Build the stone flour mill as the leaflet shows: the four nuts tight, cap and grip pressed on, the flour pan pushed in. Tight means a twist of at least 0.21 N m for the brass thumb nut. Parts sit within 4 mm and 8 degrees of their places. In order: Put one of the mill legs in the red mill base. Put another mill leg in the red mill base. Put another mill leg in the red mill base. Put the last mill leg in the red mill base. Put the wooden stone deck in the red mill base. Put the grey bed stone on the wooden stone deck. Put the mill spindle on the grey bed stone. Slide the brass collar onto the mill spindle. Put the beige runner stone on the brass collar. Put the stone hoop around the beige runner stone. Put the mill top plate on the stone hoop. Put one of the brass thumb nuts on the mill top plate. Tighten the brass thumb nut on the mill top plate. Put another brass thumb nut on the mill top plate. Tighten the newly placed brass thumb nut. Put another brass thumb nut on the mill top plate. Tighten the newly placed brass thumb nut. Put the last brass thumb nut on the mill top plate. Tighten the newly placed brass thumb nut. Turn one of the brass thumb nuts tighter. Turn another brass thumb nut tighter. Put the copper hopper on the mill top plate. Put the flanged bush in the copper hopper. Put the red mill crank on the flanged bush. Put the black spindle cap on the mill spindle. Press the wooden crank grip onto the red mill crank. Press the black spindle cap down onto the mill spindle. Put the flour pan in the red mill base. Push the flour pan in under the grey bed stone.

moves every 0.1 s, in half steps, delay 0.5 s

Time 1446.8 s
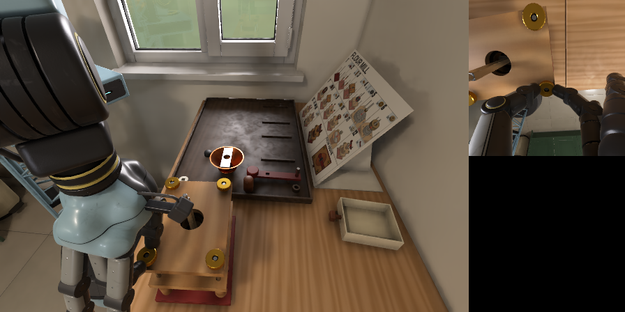C540 R458580290500600501470501405018t500477676i530608670m500519678r470594676e411438367

R500500500500558500500
R500500500500558500500
R500500500500558500500
R499500498502558499500
R500500497502558499500
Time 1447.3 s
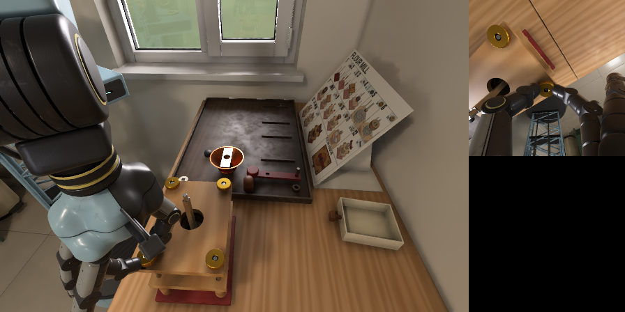C540 R458580290501600501426501433018t500477676i530608670m500519678r470594676e416439371

R499500498500558500500
R500500500500558500500
R499500498500558500500
R499500498501558502500
R499500498501558502500
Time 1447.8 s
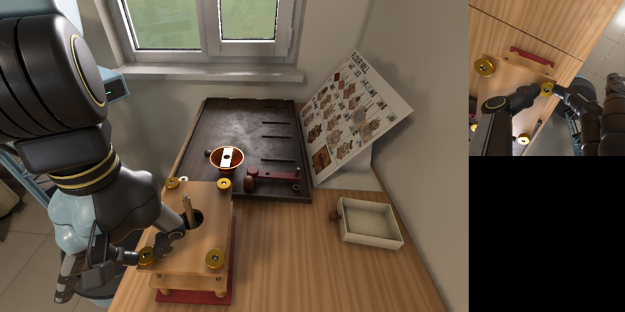C540 R458580290502600501402502479018t500477676i530608670m500518678r470594676e420442376

R499500498500558500500
R499500498500558500500
R500500500500558500500
R499500498500558500500
R499500498500558500500
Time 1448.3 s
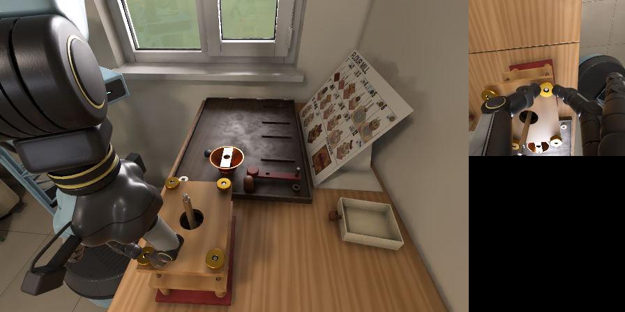C540 R458580291501600501405501531018t500477676i530608670m500519678r470594676e426445380

R499500498501558502500
R498500501501556502500
R497500500500552500500
R497500500500540500500
hold
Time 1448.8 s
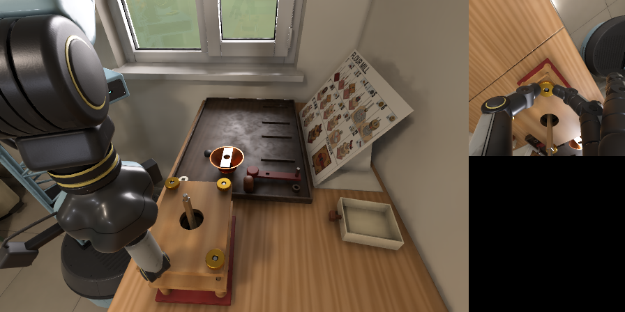C540 R458580291502600500433501575018t500477676i530608670m500519678r470594676e431449385

hold
R497500500500500500500
hold
hold
R497500500500500503500t500506498m500491497e511510507
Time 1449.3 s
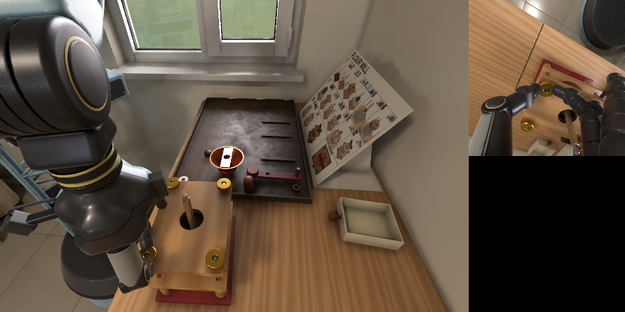C540 R458580291502600500471501596018t500477676i530608670m500519678r470594676e436453389

R499498498501496504500t500502499m500496499e519518513
R499500498500478503500t500499500m500501500e516516510
R497500500500456500500
R497500500500430500500t500499500
R500500500500412500500t500499500m500500499
R500500500500408500500t500498500m500501500
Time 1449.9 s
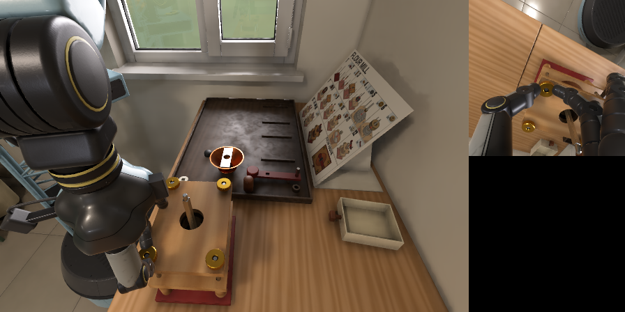C540 R458580291501600500472500596018t500477676i530608670m500519678r470594676e437454390

R501500504500410500500t500495500i500504497m500506500r500507497e459464469
R500500503500410500500t500494500i500509493m500507500r500516491
R500500500500408500500i500509493r500517491
R500500500500404500500i500511491r500516490
R501500502500402500500t500499500i500509492r500514490
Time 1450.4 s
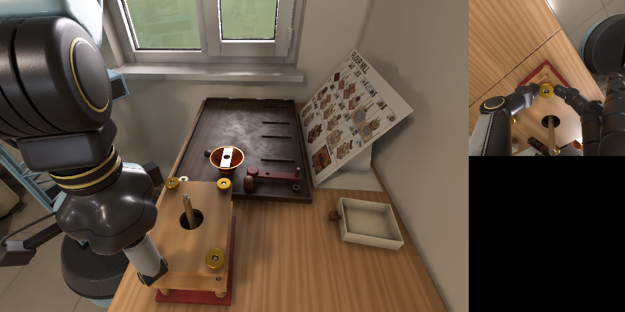C540 R457580290500600500426500568023t500475676i530608670m500521678r470594676e435452387

R500500500500402500500i500507494r500512491
R500500500500400500500r500509493
R500498500500398500500i500503498r500505496
R498498501500398500500
R499498498502398499500r500501499
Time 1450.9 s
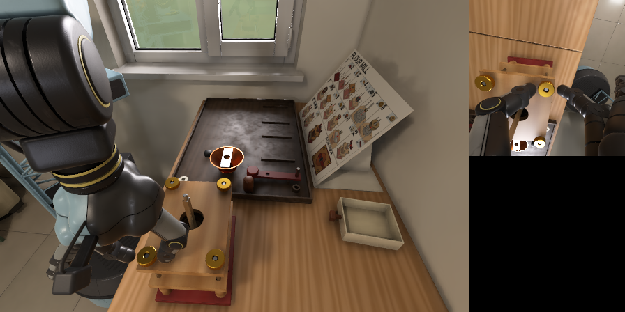C540 R458580291500600500400500491036t500469676i530618662m500528678r470613666e425444379

R499500498502398499500
R499498498500398500500
R498500501500398500500
R498498501500398500500
R497498500502400499500r500502498
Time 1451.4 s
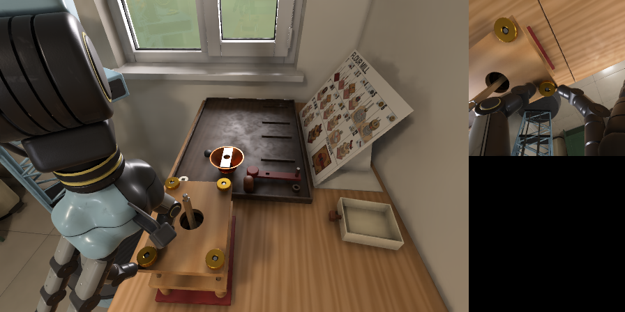C540 R458580291500600500446499416036t500469676i530625656m500529678r470624658e415439371

R499498498502408499500
R500500500500424500500
R502500499500446500500
R500500500500474500500
hold
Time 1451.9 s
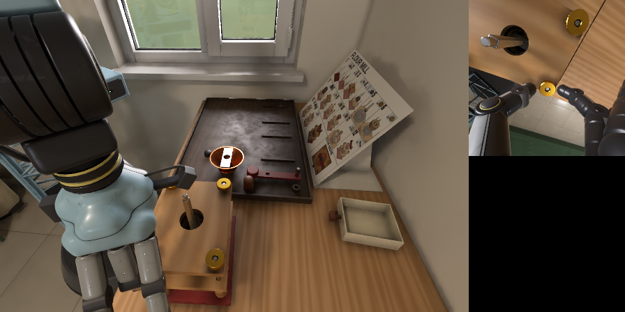C540 R458580291500600500535500406037t500469676i530625657m500529678r470623658e407436363

R500500500500500500500
hold
Rt500502500m500498500r500502498
Rt500505500m500496500
Rm500496500
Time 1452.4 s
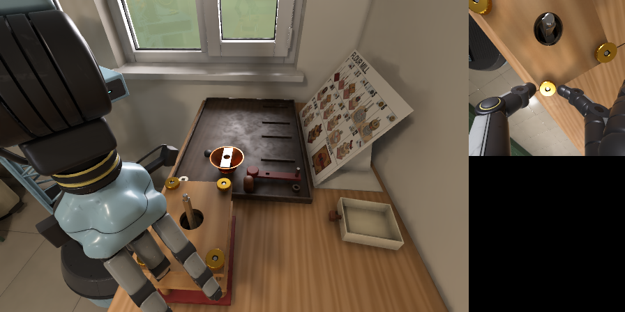C540 R457580291500600500576500435037t500469676i530625657m500529678r470623659e401435358

Rt500505500m500496500
Rt500505500m500501500
Rt500505500m500501500
Rt500505500
Rt500502499i500499501m500496499
Rt500504498i500497503m500491498r500499500
Rt500506497i500492507m500487496r500495504
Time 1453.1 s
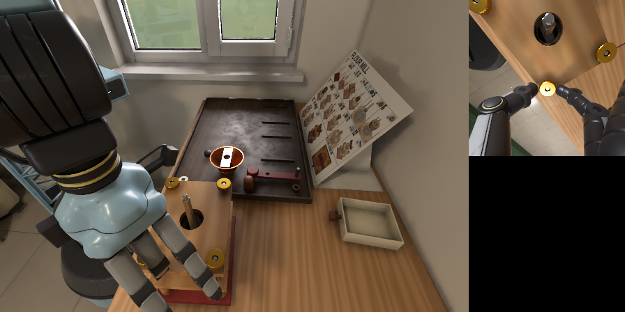C540 R457580291500600500576500435029t500473676i530625657m500526678r470622660e401435358

Ri500491508r500492506
Rt500507498i500491507r500494505
Ri500491507m500489497r500496503
Ri500492505r500498501
Ri500493505
hold
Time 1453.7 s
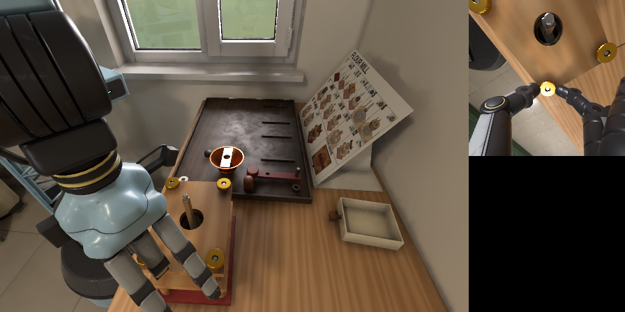C540 R457580291500600500576500435025t500477675i530621661m500524678r470616664e401435358

Ri500495503r500495503
Ri500498501r500494503
hold
R500500500500506500500i500498501r500495502
R500500500500522500500r500495503
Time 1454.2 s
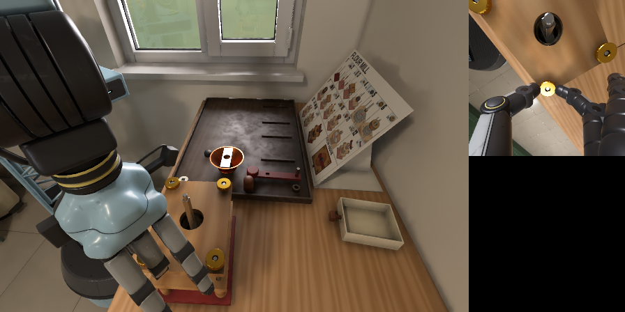C540 R457580291500600500576500435024t500477676i530608670m500524678r470608670e401435358

R500500500500540500500i500497502r500494503
R500500500500552500500
R500500500500558500500
R500500500500558500500
R500500500500558500500i500501499r500498500
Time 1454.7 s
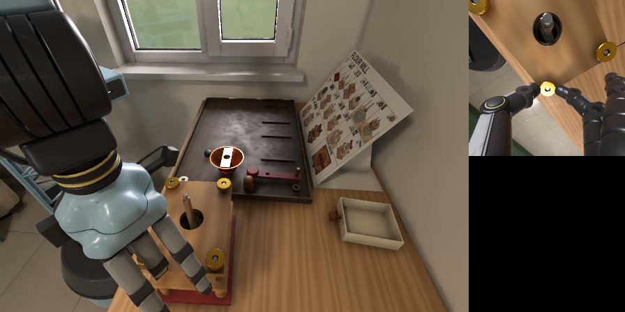C540 R457580291500600500574500432024t500477676i530605672m500524678r470601673e402435358

R500500500500558500500
R500500500500558500500
R500500500500558500500i500498501
R499500498500558500500
R499500498498558501500
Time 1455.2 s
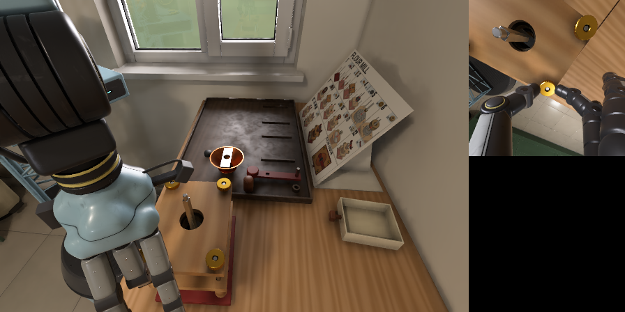C540 R458580291500600500534500406024t500476676i530602674m500524678r470596676e405436361

R500500500498558501500i500497501
R500500500500558500500
R499500498499558498500
R499500498500558500500i500497501
R499500498498558501500i500496502
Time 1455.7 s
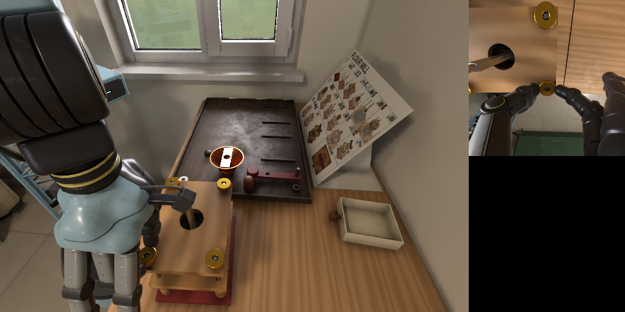C540 R458580291500600501482501402024t500476676i530602674m500524678r470594676e409437366

R500500500498558501500
R498500501500558500500
R500500500500558500500
R499500498500558500500
R497500500498558501500
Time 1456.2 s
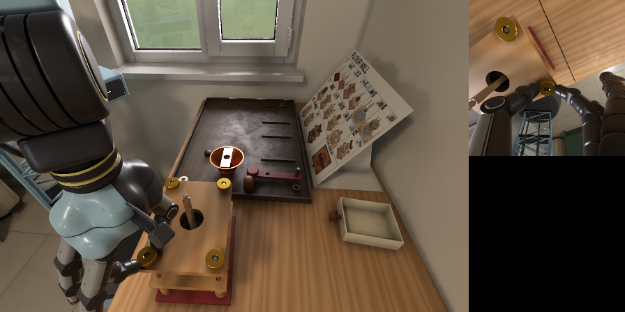C540 R458580291500600500435500424024t500476676i530597675m500523678r470594676e414438370

R500500500500558500500
R500500500500558500500
R500500500500558500500
R498500501500558500500
R497500500500558500500
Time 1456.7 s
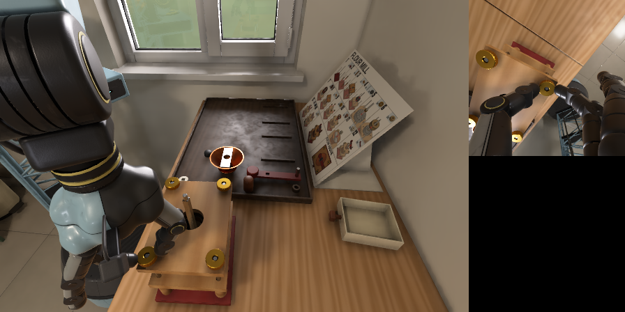C540 R458580291500600500406500467024t500476676i530595677m500523678r470594676e419441375

R497500500501558502500
R500500500501558502500
R500500500498558501500
R498500501498558501500
R498500501500556500500
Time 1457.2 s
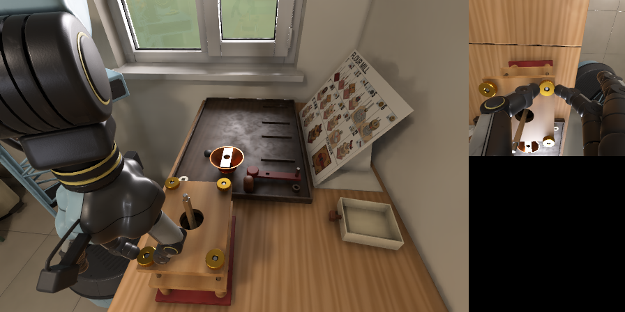C540 R458580291501600500402501519024t500475676i530595677m500523678r470594676e424444379

R497500500500556500500
R497500500500558500500
R500502500501558502500
R500500500501552502500
R498500501500542500500
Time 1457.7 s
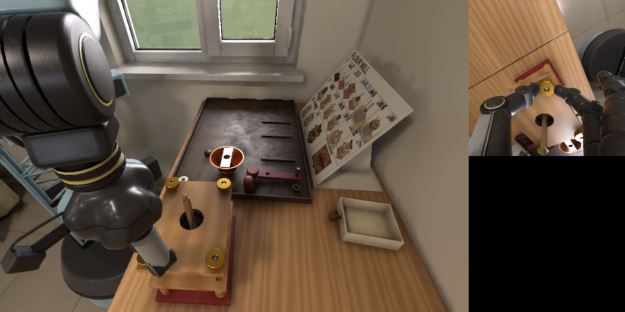C540 R458580291500600499425500566024t500475676i530595677m500523678r470594676e430448384

R498500501500524500500
hold
hold
hold
Rt500505498m500494498
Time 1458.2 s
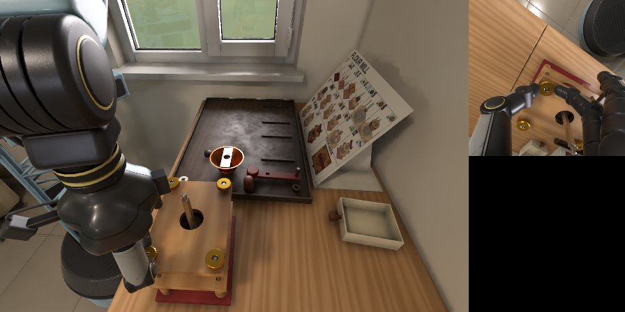C540 R458580291500600500465500593024t500475676i530595677m500523678r470594676e436453388

Rt500501500m500499500
Rt500499500m500501500
hold
Rt500499500m500501500
Rm500501500
Rt500496500i500502499m500504500r500502499
Rt500494499i500513493m500504500r500513494
Ri500517491r500520489
Rt500498499i500517490m500502500
R500500500500494500500i500515489r500515489
R500500500500476500500t500501500i500511491r500512491
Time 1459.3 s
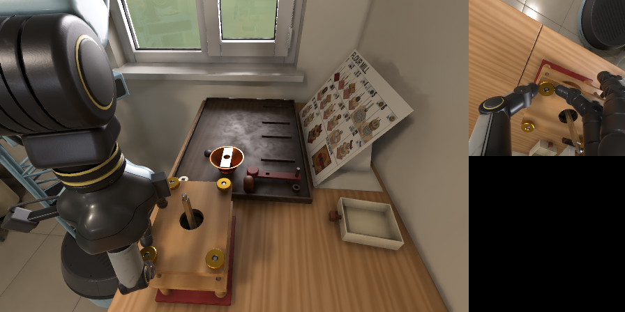C540 R458580291500600500471500596028t500473676i530595677m500525678r470594676e437454389

R500500500500452500500i500510492
R499500498500428500500i500507494r500505496
R500500500500410500500r500503498
R500500500500402500500r500502498
R501500502500402500500
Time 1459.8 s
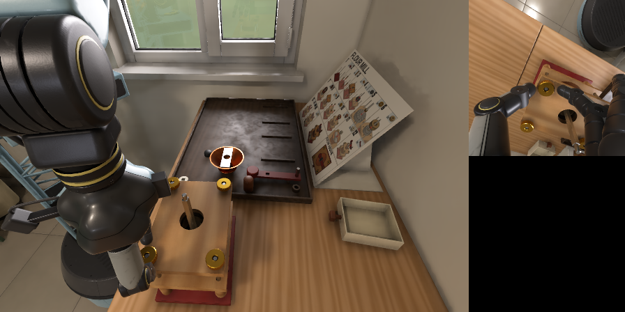C540 R458580291500600500469500595037t500468675i530614666m500529678r470614665e437454389

R500500500500400500500
R500500500501398502500r500504496
R500500500501398502500r500505496
R501500502500398500500
R501500502502398499500r500504496
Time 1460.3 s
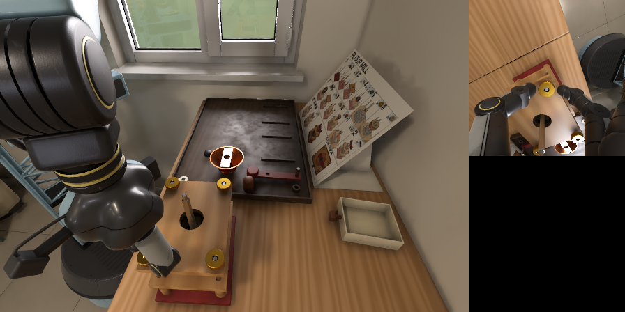C540 R458580291500600500413500550036t500469675i530624657m500529678r470624657e430447383

R498500501503398500500r500501499
R499500498500398500500
R498500501500398500500
R498500501500398500500e470490476
R499500498500398500500
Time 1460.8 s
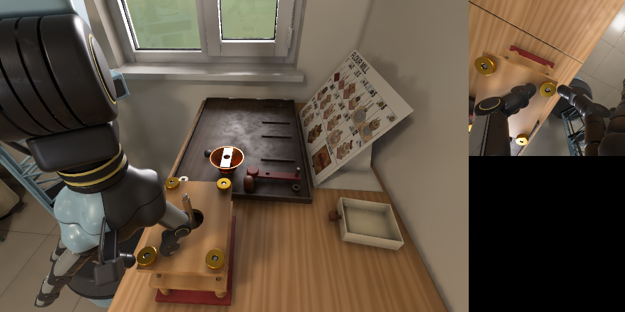C540 R458580291499600499408499461036t500469675i530624657m500529678r470624658e420441375

R499500498500398500500
R497500500501398502500
R497500500501398502500
R498500501502402499500
R498498501502420499500
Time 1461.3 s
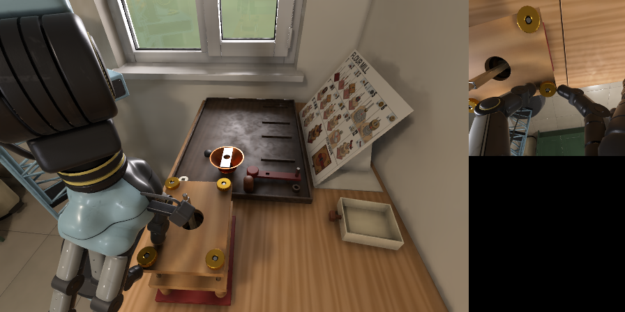C540 R458580291499600499475499403036t500469675i530624657m500529678r470625657e411437367

R500498500500440500500
R501500502500466500500
hold
hold
hold
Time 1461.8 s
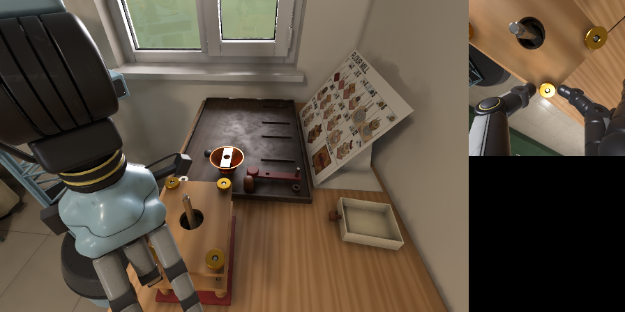C540 R458580291500600499561500420036t500469675i530624657m500529678r470625657e403435360

Rm500499500
Rt500504500m500495500
hold
Rt500504500m500495500
Rt500504500m500499500
Rt500504501m500501500
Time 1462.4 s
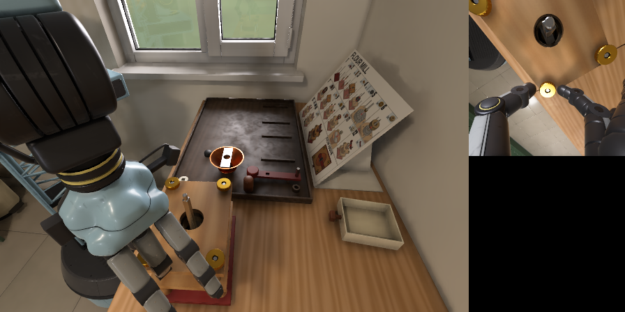C540 R458580291500600499576500435036t500469675i530624657m500529678r470625657e401435358

Rt500504501
Rt500504500
Rt500501499m500497499
Rt500503498i500497502m500492498r500498502
Rt500506498i500494505m500488497r500494505
Rt500508497i500492506m500488496r500493506
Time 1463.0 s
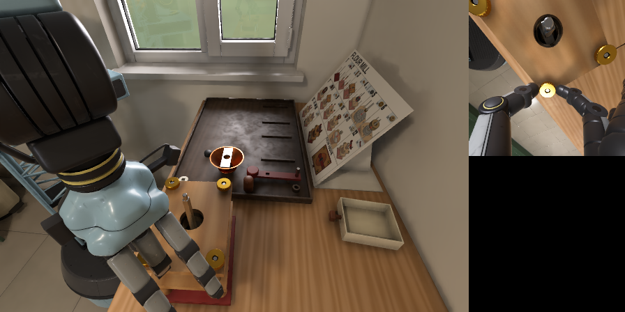C540 R458580291500600499576500435028t500475676i530624657m500526678r470625657e401435358

Ri500492506r500492506
Ri500492506r500492506
Ri500492505m500489497r500492506
R500498500i500492505r500492505
Rt500507498i500492505r500492505
Ri500494504r500492505
Ri500494504r500492505
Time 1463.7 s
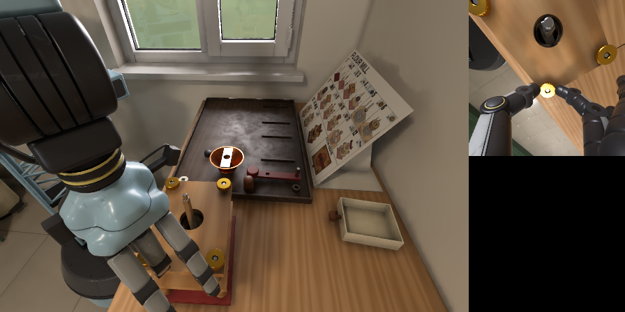C540 R458580291500600499576500435024t500476675i530617663m500524678r470618663e401435358

R500498500500508500500i500494504r500492504
R500500500500526500500i500493504r500495503
R500500500500542500500i500493504r500497501
R500498500500552500500i500494503r500497501
R500498500500558500500
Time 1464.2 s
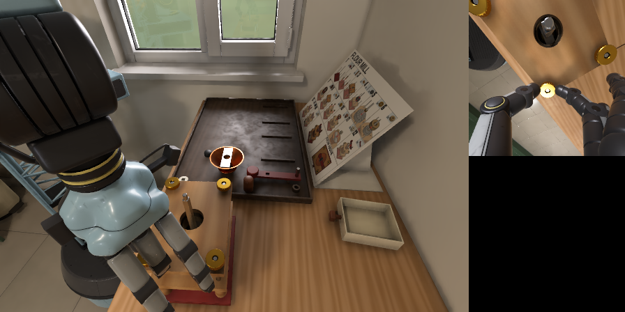C540 R458580291500600499576500435024t500476675i530606670m500524678r470606671e401435358

R500500500500560500500t500507498m500489497r500497501
R500500500500558500500
R497498500500558500500
R497500500500558500500
R498500501500558500500
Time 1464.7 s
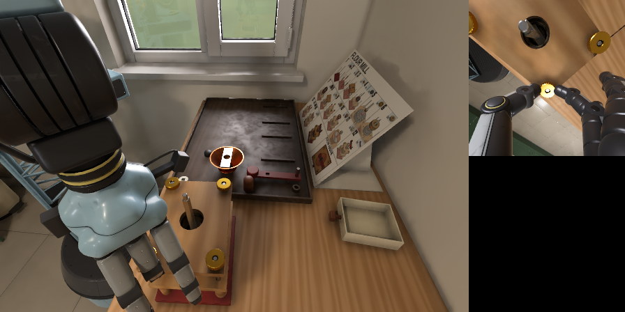C540 R458580291500600499556500417021t500478675i530597676m500523678r470598675e403435359

R498500501500560500500
R498500501500560500500
R498500501500558500500
R500500500500558500500
R501500502498558501500
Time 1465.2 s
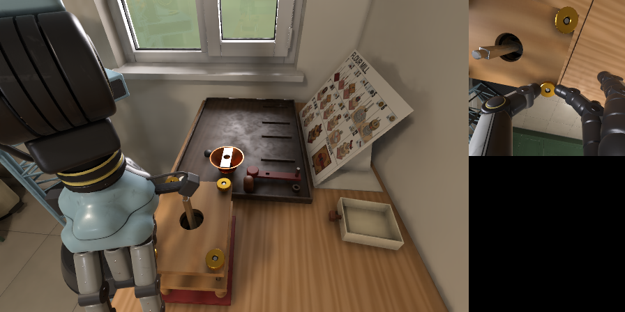C540 R458580291500600500507500400022t500478675i530595676m500523678r470595676e407436363

R500500500498558501500
R500502500500558500500
R500502500500560500500
R500500500499560498500
R502500499499558498500
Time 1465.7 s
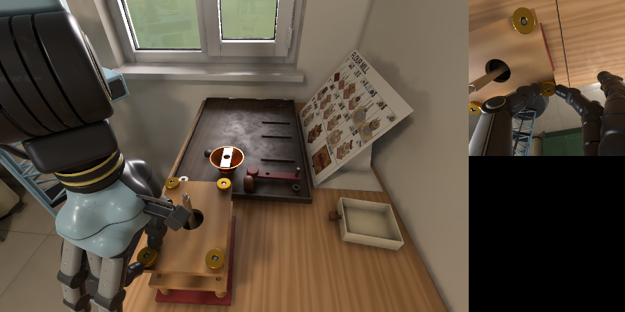C540 R458580291500600500456500410022t500478675i530595676m500524678r470595676e411438368

R499502498500558500500t500506498m500487495
R499502498500558500500
R500502497498560501500
R500500497498560501500
R500500497500558500500
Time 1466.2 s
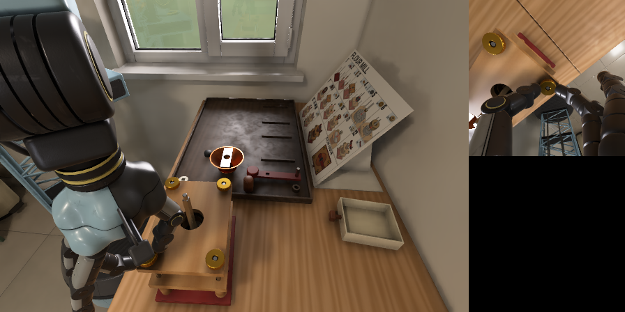C540 R458580291500600500417500445023t500478675i530595676m500524679r470595676e416439372

R499500498500558500500
R498500501500560500500
R498502501500560500500
R499502498500558500500
R497502497500558500500
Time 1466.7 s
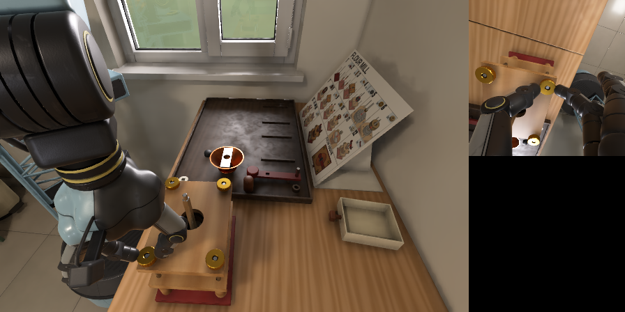C540 R458580291500600500400500494023t500477676i530595676m500523678r470595676e421442377

R497500497498558501500
R497502500498560501500m500490497
R497502500500560500500m500492498
R497502500500558500500t500504499i500504498m500497500r500504498
R496502498501556502500i500508496r500508496
